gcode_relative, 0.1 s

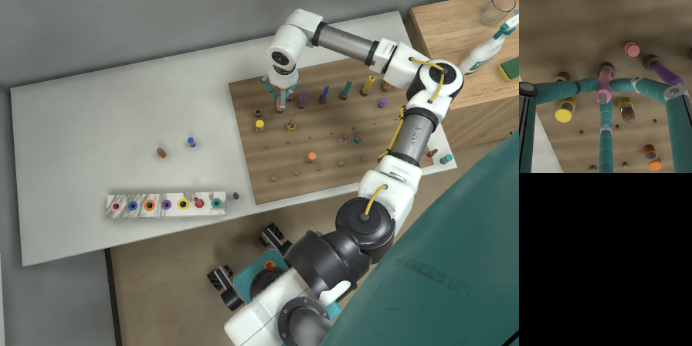R 475 -385 92, 0 0 -100, -92 -40 0, 11, tips 0 -15 199, 9 6 199, -9 6 199. Base. Camera 91 1 1212, 20 -16 -97, -62 -79 0

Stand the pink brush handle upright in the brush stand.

G91 G1 X-0.2 Y0.0 Z3.2 A0.0 B0.0 C0.0 S14.0
